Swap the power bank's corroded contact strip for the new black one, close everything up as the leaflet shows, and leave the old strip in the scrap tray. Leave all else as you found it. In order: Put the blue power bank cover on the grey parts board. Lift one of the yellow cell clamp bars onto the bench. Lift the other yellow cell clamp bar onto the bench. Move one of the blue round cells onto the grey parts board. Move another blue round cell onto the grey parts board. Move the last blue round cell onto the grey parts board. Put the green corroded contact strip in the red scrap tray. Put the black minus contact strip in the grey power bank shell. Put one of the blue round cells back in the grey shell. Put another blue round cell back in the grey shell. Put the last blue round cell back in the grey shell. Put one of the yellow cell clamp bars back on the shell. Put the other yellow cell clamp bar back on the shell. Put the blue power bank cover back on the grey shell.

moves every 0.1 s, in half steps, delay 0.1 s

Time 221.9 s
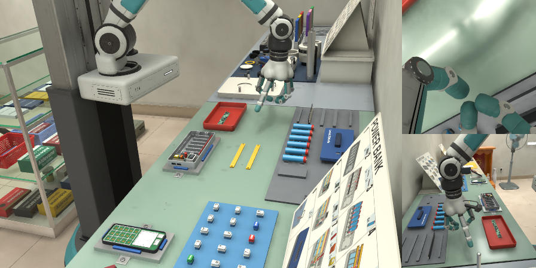C526 R561627572494600502594506467011t500486633i613464629m508511632r492511632l388464630e484503579

R588500495497500492500
R578502495497500492500
R564504495499500494500
R546512496499500494500
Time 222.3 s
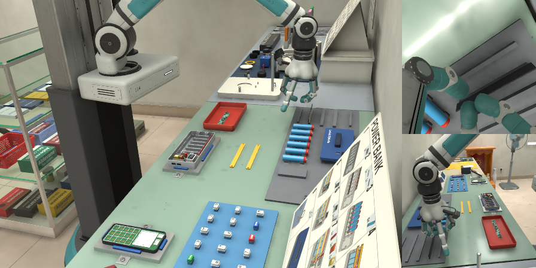C526 R578628571498600501594503467011t500486633i613464629m508511632r492511632l388464630e493513579

R530520497
R514518499
hold
R498498500
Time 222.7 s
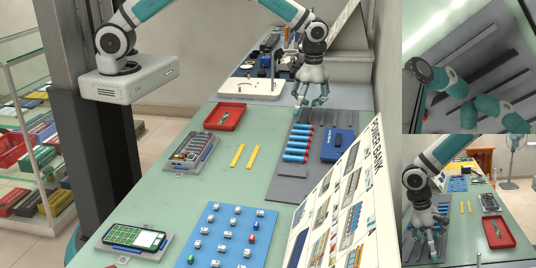C526 R584632570499600500594501467011t500486633i613464629m508511632r492511632l388464630e496517579

hold
hold
R498510500
R498520502
